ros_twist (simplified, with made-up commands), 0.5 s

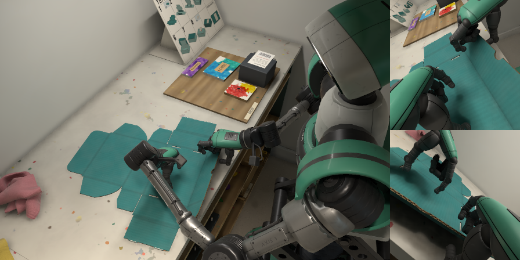R 372 -74 27, 34 0 -94, 94 -1 34, 31, tips 16 15 107, 16 79 107, 6 43 74, -10 40 66, -21 39 59. L 462 34 33, -21 0 -98, 0 100 0, 47, tips 15 -4 123, 15 -89 124, 6 -44 74, -10 -40 66, -21 -39 60. Base. Camera 230 690 906, 18 -69 -70, -96 -28 2

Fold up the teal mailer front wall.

right_twist: {linear: {x: 0.005, y: 0.003, z: 0.007}, angular: {x: 0.00, y: 0.04, z: 0.00}}
right_gripper: {position: 0.031}
right_thumb: {thumb_x: 0.000, thumb_y: 0.000, thumb_z: 0.000}
right_index: {index_x: 0.000, index_y: 0.000, index_z: 0.000}
right_middle: {middle_x: 0.000, middle_y: 0.000, middle_z: 0.000}
right_ring: {ring_x: 0.000, ring_y: 0.000, ring_z: 0.000}
right_little: {little_x: 0.000, little_y: 0.000, little_z: 0.000}
left_twist: {linear: {x: 0.002, y: -0.002, z: -0.045}, angular: {x: 0.00, y: 0.00, z: 0.00}}
left_gripper: {position: 0.047}
left_thumb: {thumb_x: 0.000, thumb_y: 0.000, thumb_z: 0.000}
left_index: {index_x: 0.000, index_y: 0.000, index_z: 0.000}
left_middle: {middle_x: 0.000, middle_y: 0.000, middle_z: 0.000}
left_ring: {ring_x: 0.000, ring_y: 0.000, ring_z: 0.000}
left_little: {little_x: 0.000, little_y: 0.000, little_z: 0.000}
cmd_vel: {linear: {x: 0.000, y: 0.000}, angular: {z: 0.000}}
